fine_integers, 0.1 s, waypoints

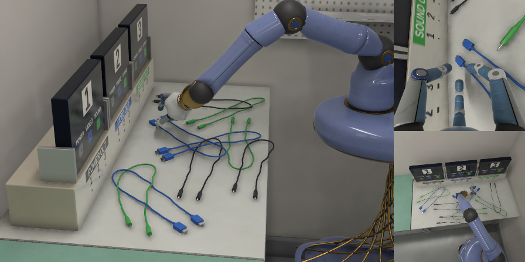R 709 57 853, 57 -57 -59, -41 42 -81, 33, tips 0 -25 147, 21 12 146, -21 12 146. Base. Camera 327 1836 1645, 14 -90 -42, -99 -16 1
70914,5717,85345,-9649,23350,-11883,3346,0,-2515,14672,2114,1201,14614,-2144,1231,14649,0,0,0

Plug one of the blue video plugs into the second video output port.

74195,2752,83327,-9684,23404,-11814,3345,0,-2540,14593,2148,1216,14626,-2205,1249,14628,3,0,0
